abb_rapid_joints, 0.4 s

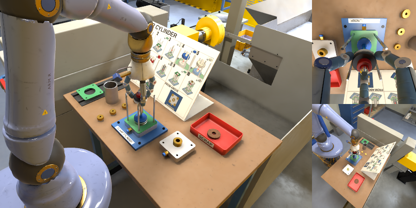R joints 4 9 15 113 -3 58 -43, 438 60 153, 1 0 -100, 59 81 0, 44, tips 0 -32 147, 29 16 147, -21 13 148. Torso joints 503. Base. Camera 1 -407 646, 57 52 -64, 69 -72 3
MoveAbsJ [4.4,8.8,14.7,112.8,-2.6,58.5,-42.5], vmax, fine, tool0;
g_MoveTo 43.8;
Set_thumb [0.0,-31.9,147.1];
Set_index [28.6,15.9,147.5];
Set_middle [-21.5,12.8,147.5];
Set_torso [503.4];
Set_base [0.0,0.0,0.0];

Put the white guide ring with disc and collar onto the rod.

MoveAbsJ [4.3,9.1,14.7,113.3,-2.7,57.6,-42.4], vmax, fine, tool0;
g_MoveTo 28.9;
Set_thumb [0.0,-28.2,146.1];
Set_index [23.4,12.7,146.1];
Set_middle [-17.2,10.6,146.1];
